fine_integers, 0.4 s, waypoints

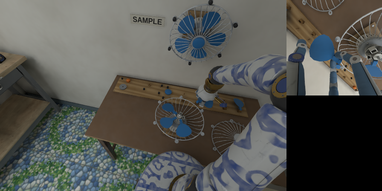R 512 -50 956, 25 -7 -97, -29 95 -14, 59, tips 0 -86 146, 12 4 146, -12 3 147. Base. Camera 14 168 1547, 61 14 -78, 23 -97 0
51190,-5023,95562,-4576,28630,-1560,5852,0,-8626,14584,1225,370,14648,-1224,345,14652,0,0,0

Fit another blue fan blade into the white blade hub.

47736,2357,94960,-15809,24880,-2910,4387,0,-8573,14567,270,217,14253,-274,209,14262,-2,-30,-1
